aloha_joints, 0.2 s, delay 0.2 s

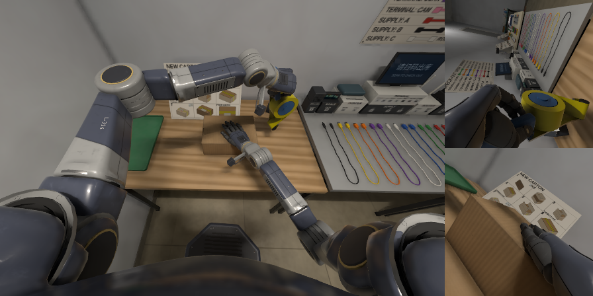R joints 40 18 -71 88 12 -31 6, 549 -16 818, 38 21 -90, 79 43 43, 29, tips 51 105 74, 27 144 96, 5 155 100, -18 147 95, -40 123 85. L joints 0 94 -91 65 77 -35 -30, 611 -182 1077, 64 -10 -76, 2 99 -11, 15, tips 22 -28 124, 22 -62 125, 5 -55 123, -12 -47 119, -21 -43 103. Torso joints 586. Base. Head 3 56. Camera 104 3 1435, 56 3 -83, 6 -100 0
[0.008, 1.646, -1.589, 1.139, 1.352, -0.612, -0.516, 0.15, 0.022, -0.028, 0.124, 0.022, -0.062, 0.125, 0.005, -0.055, 0.123, -0.012, -0.047, 0.119, -0.021, -0.043, 0.103, 0.700, 0.312, -1.241, 1.530, 0.214, -0.537, 0.097, 0.31, 0.051, 0.105, 0.074, 0.027, 0.144, 0.096, 0.005, 0.155, 0.100, -0.018, 0.147, 0.095, -0.040, 0.123, 0.085, 0.586, 0.000, 0.000, 0.000, 0.060, 0.978]

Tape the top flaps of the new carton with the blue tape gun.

[-0.198, 1.606, -1.524, 0.813, 1.637, -0.881, -1.143, 0.00, 0.018, -0.068, 0.106, 0.020, -0.044, 0.118, 0.005, -0.044, 0.117, -0.011, -0.041, 0.116, -0.019, -0.040, 0.101, 0.688, 0.319, -1.237, 1.517, 0.209, -0.557, 0.105, 0.28, 0.050, 0.104, 0.076, 0.027, 0.140, 0.101, 0.005, 0.154, 0.103, -0.018, 0.147, 0.096, -0.040, 0.123, 0.086, 0.586, 0.000, 0.000, 0.000, 0.061, 0.978]
